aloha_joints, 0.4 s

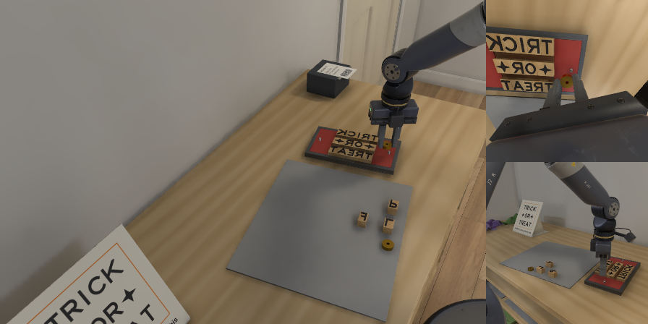R joints 3 46 86 0 48 -135, 531 -22 861, 0 0 -100, -75 -67 0, 24. Torso joints 505. Camera 138 851 1553, 58 -52 -63, -71 -70 -7
[0.051, 0.808, 1.501, 0.007, 0.834, -2.354, 0.22, 0.505]

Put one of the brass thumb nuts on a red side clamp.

[0.076, 0.823, 1.516, 0.001, 0.802, -2.497, 0.14, 0.505]
